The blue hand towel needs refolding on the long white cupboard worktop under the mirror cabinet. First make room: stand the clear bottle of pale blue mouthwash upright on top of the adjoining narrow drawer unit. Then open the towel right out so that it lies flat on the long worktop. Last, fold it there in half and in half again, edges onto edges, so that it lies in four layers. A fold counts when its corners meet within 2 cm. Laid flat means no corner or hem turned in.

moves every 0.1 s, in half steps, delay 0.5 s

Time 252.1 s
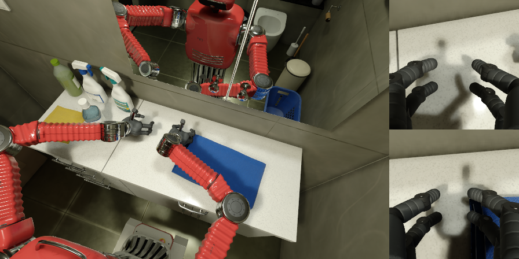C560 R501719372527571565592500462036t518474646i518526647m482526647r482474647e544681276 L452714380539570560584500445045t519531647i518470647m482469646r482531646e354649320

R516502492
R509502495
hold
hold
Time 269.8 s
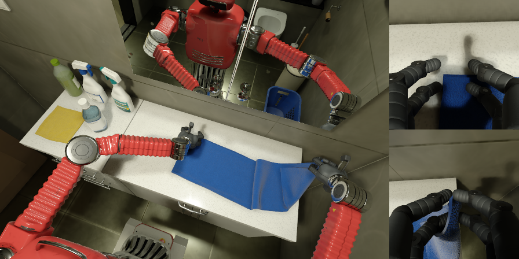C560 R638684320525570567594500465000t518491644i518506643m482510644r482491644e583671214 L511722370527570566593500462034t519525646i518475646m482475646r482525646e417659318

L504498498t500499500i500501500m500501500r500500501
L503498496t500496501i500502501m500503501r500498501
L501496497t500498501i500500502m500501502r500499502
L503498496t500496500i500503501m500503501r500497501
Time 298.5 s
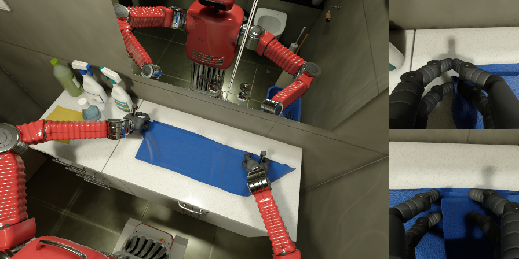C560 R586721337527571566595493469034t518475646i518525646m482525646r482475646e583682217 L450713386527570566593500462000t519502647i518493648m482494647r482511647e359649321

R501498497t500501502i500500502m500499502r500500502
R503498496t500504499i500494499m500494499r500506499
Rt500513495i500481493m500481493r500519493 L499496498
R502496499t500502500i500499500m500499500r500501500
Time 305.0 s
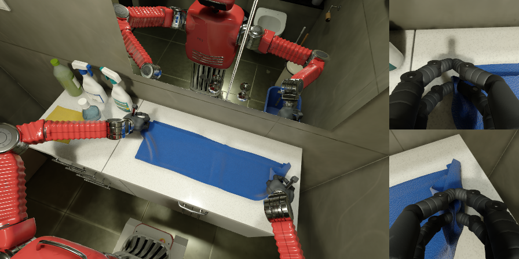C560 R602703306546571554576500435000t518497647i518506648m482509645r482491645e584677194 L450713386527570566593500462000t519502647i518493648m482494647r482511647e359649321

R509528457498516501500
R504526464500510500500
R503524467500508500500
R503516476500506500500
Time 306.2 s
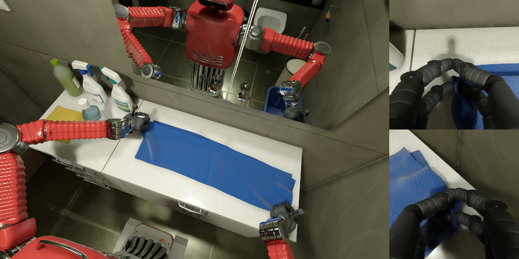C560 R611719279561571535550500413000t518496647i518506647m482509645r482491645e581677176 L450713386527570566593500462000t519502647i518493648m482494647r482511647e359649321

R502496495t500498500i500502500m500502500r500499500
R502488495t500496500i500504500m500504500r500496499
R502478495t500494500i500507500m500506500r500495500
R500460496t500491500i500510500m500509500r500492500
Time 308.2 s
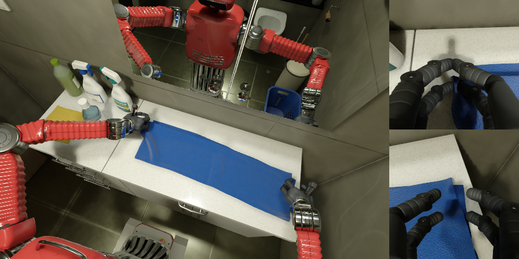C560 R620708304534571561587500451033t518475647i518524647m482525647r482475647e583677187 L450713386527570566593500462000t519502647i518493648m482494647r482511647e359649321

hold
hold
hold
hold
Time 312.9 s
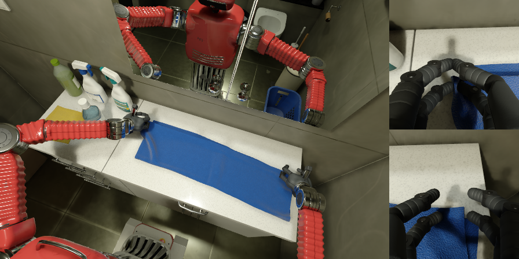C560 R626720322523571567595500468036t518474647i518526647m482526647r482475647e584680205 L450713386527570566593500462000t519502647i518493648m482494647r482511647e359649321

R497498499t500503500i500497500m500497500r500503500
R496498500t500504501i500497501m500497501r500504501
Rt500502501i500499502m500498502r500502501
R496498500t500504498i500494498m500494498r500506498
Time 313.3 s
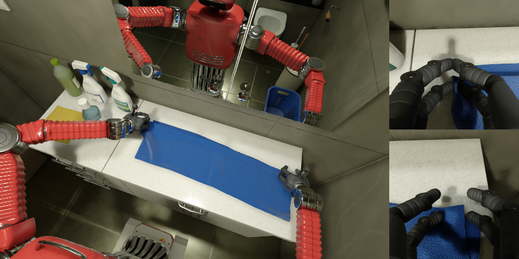C560 R626723323523571567595500468033t518476647i518525647m482525647r482476647e584681206 L450713386527570566593500462000t519502647i518493648m482494647r482511647e359649321

Rt500513495i500481493m500481493r500518493
R496498500t500503500i500498500m500498500r500502500
Rt500501502i500500502m500500502r500501502
R497496499t500499503i500502503m500502503r500499503
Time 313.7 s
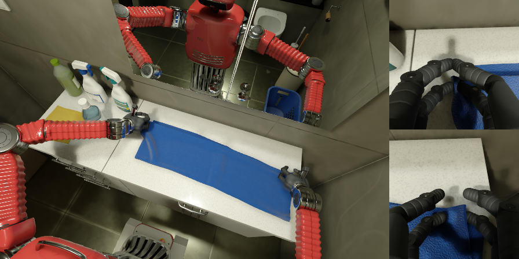C560 R625723323523571567595500468023t518481647i518520647m482520646r482481646e584681206 L450713386527570566593500462000t519502647i518493648m482494647r482511647e359649321

Rt500503501i500498501m500498501
R496498502t500505500i500496501m500496501r500503501
Rt500505500i500496500m500496500r500504500
R497498499t500505500i500495500m500495500r500504500
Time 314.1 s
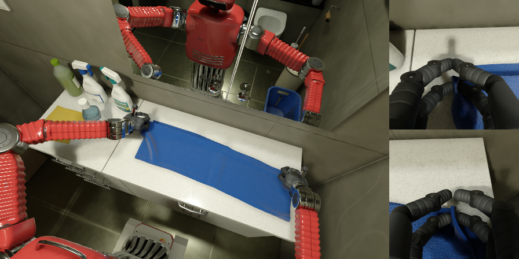C560 R624723323523571567595500468005t518489645i518510644m482511644r482489644e584681206 L450713386527570566593500462000t519502647i518493648m482494647r482511647e359649321

Rt500505500i500494500m500494500r500505500
Rt500505500
R500492500t500506499i500493499m500493499r500506499
R500484500t500505498i500493497m500492497r500506498
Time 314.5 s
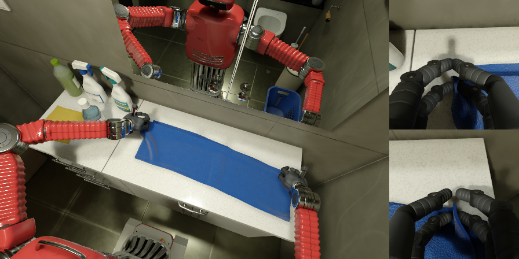C560 R624723323523571567595500468003t518491647i518510647m482510647r482491646e584681206 L450713386527570566593500462000t519502647i518493648m482494647r482511647e359649321

R498466501t500512494i500482491m500482491r500517492
R499452498t500520488i500470482m500470482r500529483
R499454498t500527483i500461473m500461473r500539474
R499466498t500527483
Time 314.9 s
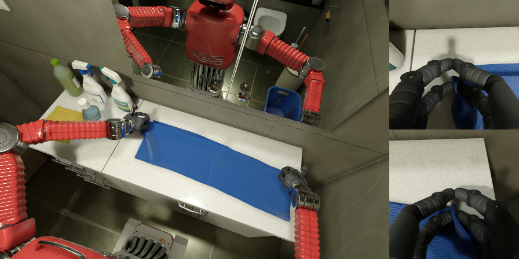C560 R624722323523571567595500468000t518495648i518507648m482509648r482491648e584681206 L450713386527570566593500462000t519502647i518493648m482494647r482511647e359649321

R499482498r500538474
R499492498
hold
hold
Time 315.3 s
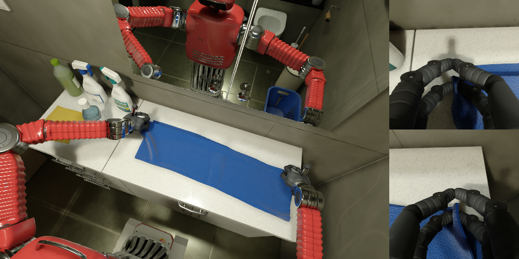C560 R624717323523571567595500468000t518496647i518506648m482508648r482492648e584680206 L450713386527570566593500462000t519502647i518493648m482494647r482511647e359649321

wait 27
R495482491 L496482488
R492466484502502499500 L493466479502498499500
R484438470502506499500 L488440464502496499500
R480420461503508501500 L484420452503496501500
R474408455502510499500 L482406444504496500500e473450469
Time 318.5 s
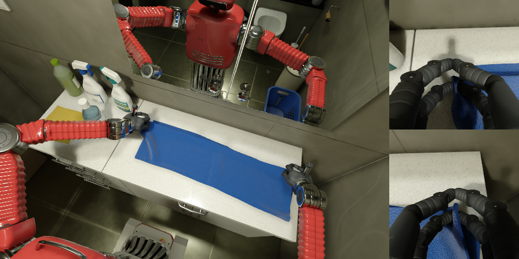C560 R624713323523571567595500468000t518497647i518506648m482507647r482492647e584679206 L450713386527570566593500462000t519502647i518493648m482494647r482511647e359649321

R475406452504510498500 L480404440504496498500e473448465
R473400453504510498500 L482402439502496499500
R473404453502510499500 L480402440502496499500
R475404452502510499500 L483402441502496499500
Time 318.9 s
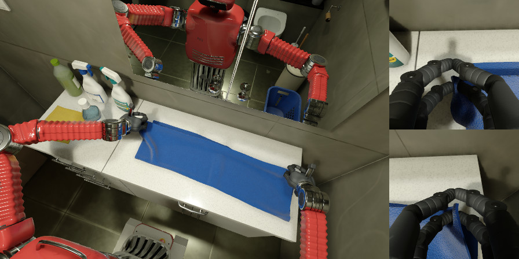C560 R621704319525570567594500466000t518497647i518506648m482507647r482492647e584678203 L448705381526570567593500464000t519502647i518493648m482494647r482511647e357646319

R476404449502510499500 L480404440503496501500e482456462
R476404445504508498500 L478404437503496501500e481456458
R478406440504504500500 L477406433504498498500e475462457
R480406431504502498500 L473408431504498498500
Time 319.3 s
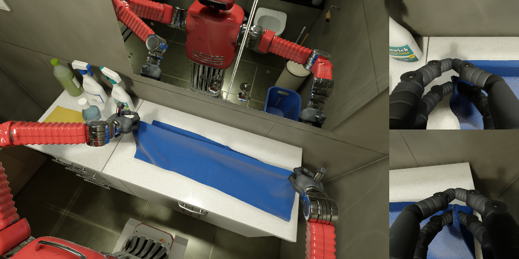C560 R616685310530568567591500459000t518497647i518506648m482507648r482492647e584674196 L444685368525568569594500466000t519502647i518493648m482494647r482511647e350636312

R480406427504500498500 L470408430504498500500e473480465
R481408424504500498500 L469408428504500500500e476492476
R483410423504500498500 L469410428504500498500e481502490
R482412422505500497500 L468410426504500498500e488504495
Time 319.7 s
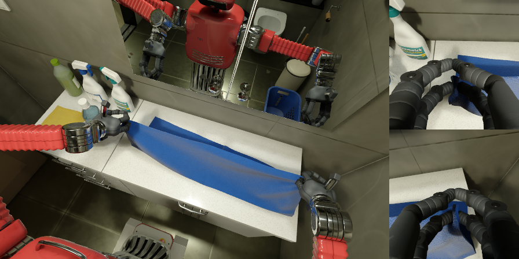C560 R612667300535567566588500453000t518497647i518506648m482507648r482492647e583671192 L441667357524566571595500468000t519502647i518493648m482494647r482511647e345627304

R479416421505500497500 L469416424504500500500e491494487
R478428419504502498500 L468426422506498499500e490480472
R476438415504500498500 L469436419505498497500
R475444412504500498500 L469446415504500498500e492486477
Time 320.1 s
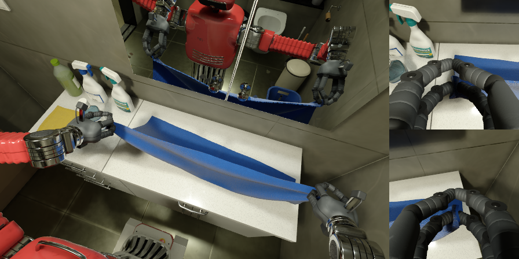C560 R607646283536564568588500453000t518497647i518506648m482507648r482492647e583669188 L434646341524563574595500469000t519502647i518493648m482494647r482511647e340623297

R475452414504500498500 L470452416504500500500e496486479
R478460428504500498500 L475462430504500500500
R482468444 L480468445
R490480467502500499500 L487480466
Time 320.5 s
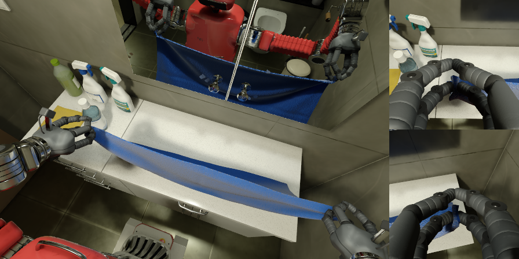C560 R603630267538561570588500452000t518497647i518506648m482507648r482492647e582666187 L427630325525560576595500469000t519502647i518493648m482494647r482511647e337621293

R495490487 L495490487500498500500
hold
hold
hold
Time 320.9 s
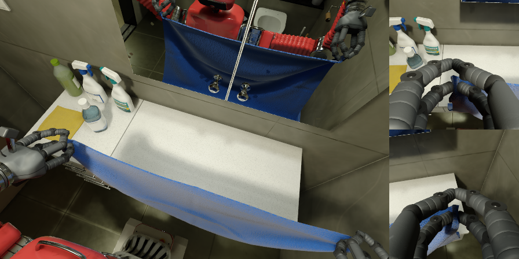C560 R598621252538558572588500453000t518497647i518506648m482507648r482492647e582665184 L422621310526557578595500469000t519502647i518493648m482494647r482511647e335618287

L499498498
L499498498
hold
hold
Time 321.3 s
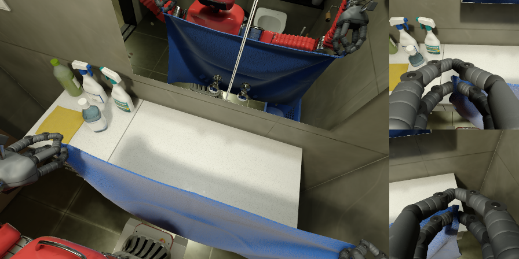C560 R597619247538557572588500453000t518497647i518506648m482507648r482492647e581664184 L421619306525557578595500469000t519502647i518493648m482494647r482511647e335617286

hold
hold
hold
hold
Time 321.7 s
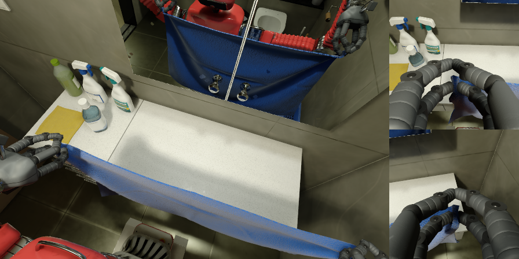C560 R597619247538557572588500453000t518497647i518506648m482507648r482492647e581664184 L421619306525557578595500469000t519502647i518493648m482494647r482511647e335617286

hold
hold
hold
hold
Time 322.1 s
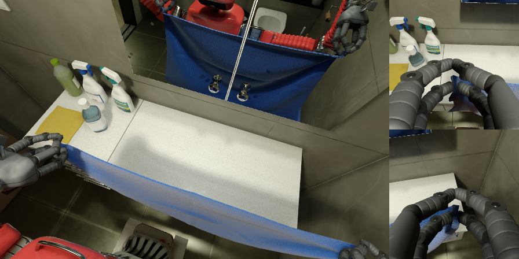C560 R597619247538557572588500453000t518497647i518506648m482507648r482492647e581664184 L421619306525557578595500469000t519502647i518493648m482494647r482511647e335617286

hold
hold
hold
hold
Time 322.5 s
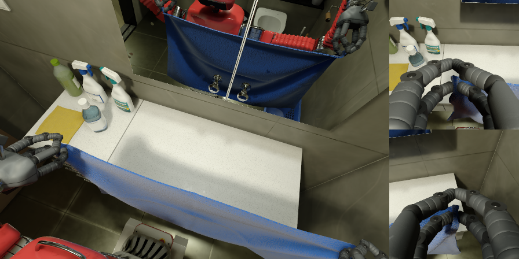C560 R597619247538557572588500453000t518497647i518506648m482507648r482492647e581664184 L421619306525557578595500469000t519502647i518493648m482494647r482511647e335617286

hold
R501514502496500500500 L499514503498500501500
R504534507494500501500 L501534506494500501500
R509564513489502506500 L503562514488500504500
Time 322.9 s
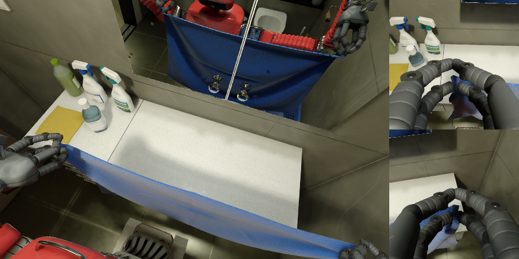C560 R597619247538557572588500453000t518497647i518506648m482507648r482492647e581664184 L421619306525557578595500469000t519502647i518493648m482494647r482511647e335617286

R512586519487500509500 L505586522485500506500
R512600523485500510500 L505602527483500507500e490534528
R511608526484500508500 L504608529480500506500e490536528
R513610529488500506500e486534455 L506608533484500504500e492540531
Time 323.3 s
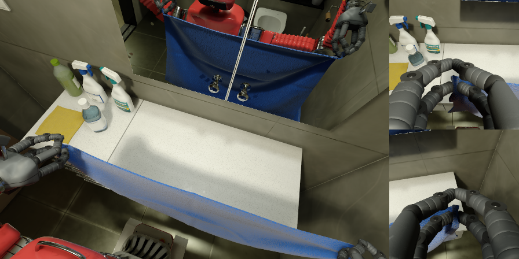C560 R597621248538559571588500453000t518497647i518506648m482507648r482492647e581664184 L421621306525558578595500469000t519502647i518493648m482494647r482511647e335617286

R513608534491500505500 L510606537490500503500e499542537
R515604542 L512606541e501542536
R517604545 L514604545e502542535
R516600548 L513600547e505546536
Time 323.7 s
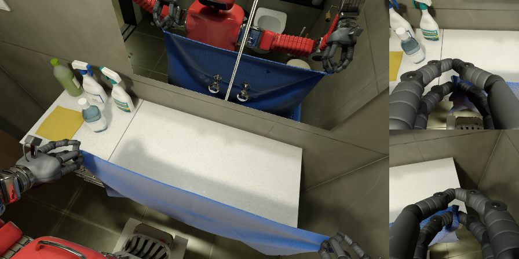C560 R599638251536566566588500452000t518497647i518506648m482507648r482492647e580671175 L422638310523565572595500469000t519502647i518493648m482494647r482511647e333623291

R518596552504498498500 L516594553504500498500e508548537
R522592563505498497500 L521590566506500499500e510548537
R523582571509500495500 L523582571508500498500e514546536
R527578578511500494500 L525578579510500497500
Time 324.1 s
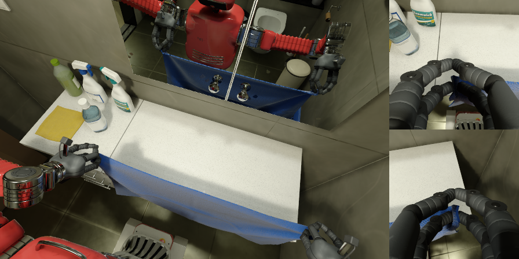C560 R602664260533572561588500452000t518497647i518506648m482507647r482492647e577678166 L424664319521572566595500469000t519502647i518493648m482494647r482511647e333631298

R527574583511500494500 L527576583512500496500
R529566586511502494500 L527566587512500496500
R531556590510502493500 L529554591512500496500e521542527
R532544596508504494500 L530542597512500496500e524532524
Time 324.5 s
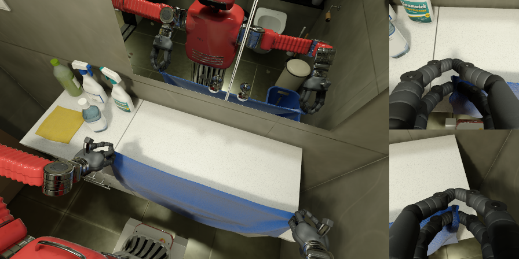C560 R606685272534571562588500453000t518497647i518506648m482507647r482492647e575680163 L428685331522570568595500469000t519502647i518493648m482494647r482511647e334641306

R532532601508506494500 L531532603512500496500e530528523
R534526604510506493500 L532528605510500497500e530526523
R533528602508504494500 L532526605510500497500e534526523
R533526602509506495500 L532524605512500496500e539524523
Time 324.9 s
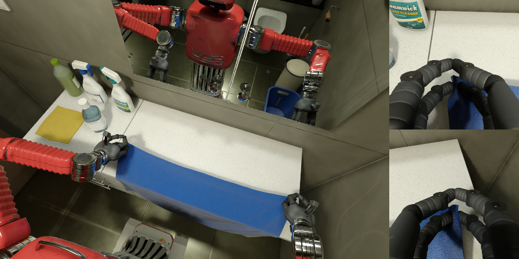C560 R612700290536565567588500452000t518497647i518506648m482507648r482492647e578678170 L434700349523565572595500469000t519502647i518493648m482494647r482511647e339652314

R534528600509506495500 L532526605512500496500
R531526594508506494500 L531522599510500497500
R529522586508504494500 L528520594508500498500
R524518577507502496500e489502587 L524516582508500498500
